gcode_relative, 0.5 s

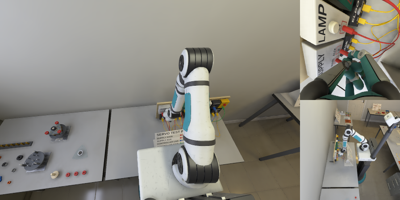R 481 -45 979, 40 -2 -92, -71 62 -32, 18, tips 0 33 88, 6 -4 144, -8 -8 125, -5 3 142, 19 3 102. Base. Camera 15 176 1875, 59 -9 -80, -14 -99 0

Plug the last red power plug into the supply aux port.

G91 G1 X5.1 Y0.2 Z2.0 A0.0 B0.0 C0.0 S25.7
